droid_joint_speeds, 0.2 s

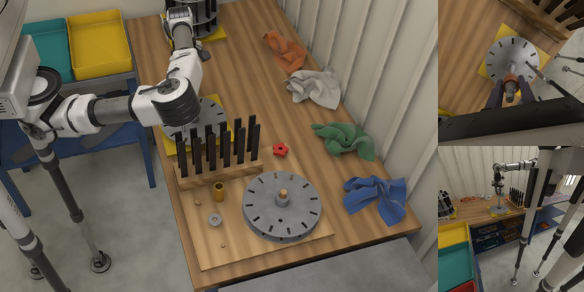R joints 21 108 -89 116 -77 86 127, 601 261 1024, 8 -5 -100, -55 -84 -1, 31. Torso joints 686. Base. Camera 616 -812 1987, 4 64 -77, 100 -7 0

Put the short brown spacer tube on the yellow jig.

[-0.27, 0.00, -0.10, 0.20, -0.56, 0.37, 0.46, 0.99, 0.003, 0.000, 0.000, 0.00]
